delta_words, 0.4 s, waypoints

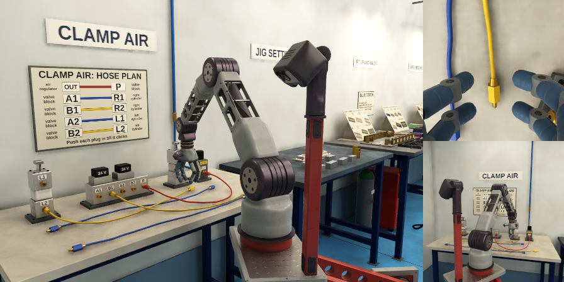R -110 415 1540, 1 100 3, -83 -1 56, 38, tips 18 -27 147, 18 27 147, -18 28 147, -18 -27 147. Base. Camera 474, 0 15 99, 100 1 0

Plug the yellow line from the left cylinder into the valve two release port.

R down 38 ccw 1 close 16t500509500i500492500m500492500r500508500 B500500500
